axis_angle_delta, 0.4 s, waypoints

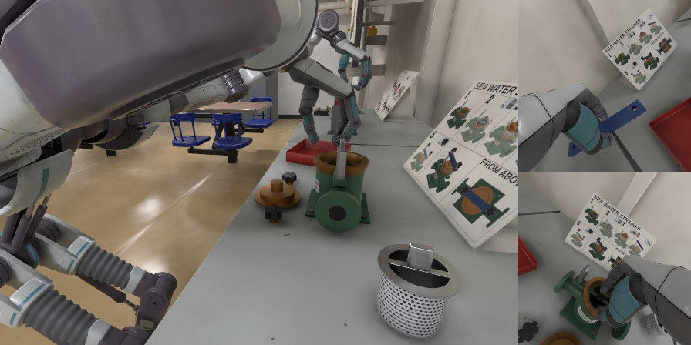R 679 26 172, -1 0 -100, 100 -10 -1, 28, tips 21 35 153, 30 83 155, 6 84 154. L 861 516 242, 0 0 -100, -88 47 0, 22, tips 21 -36 153, 29 -79 154, 5 -79 154. Camera 574 -556 323, -8 92 -38, 100 7 -4

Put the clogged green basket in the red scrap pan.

right position: 3.5 -0.8 -0.4; rotation: -0.04 -0.07 -1.00 7.3; gripper: 3.2; thumb: 0.0 -0.3 0.0; index: 0.0 0.1 0.0; middle: 0.0 0.1 0.0
left position: -0.1 0.0 0.3; rotation: -0.38 -0.92 0.10 0.1; gripper: 0.8; thumb: 0.1 -1.9 -0.6; index: 0.0 1.2 -0.4; middle: 0.1 0.7 -0.3
